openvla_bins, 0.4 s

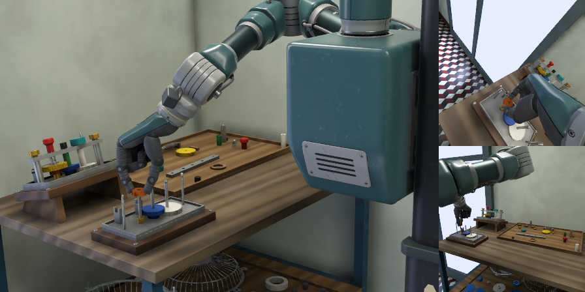R -145 72 1309, -2 99 15, -97 -6 24, 9, tips 16 30 124, 16 61 125, 7 45 63, -10 43 56, -22 42 51. Camera 518, -3 -96 -27

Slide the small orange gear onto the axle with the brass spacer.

127 132 132 128 128 128 0 128 128 128 128 128 128 128 128 128 128 128 128 128 128 128
